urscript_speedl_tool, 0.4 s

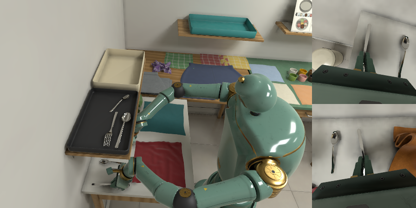R -151 1009 735, -52 85 -12, -22 0 97, 6. L -156 1010 506, -53 85 2, 4 0 100, 6. Base. Camera 1028, 4 68 73, 100 -5 0

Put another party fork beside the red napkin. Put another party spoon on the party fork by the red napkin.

speedl(in_tool([-0.002, -0.003, -0.035, 0.01, 0.00, -0.02]), a=5) # right
rq_move(241) # right
speedl(in_tool([0.004, -0.002, -0.034, -0.01, 0.00, 0.02]), a=5) # left
rq_move(241) # left
set_base([0.000, 0.000, 0.000])
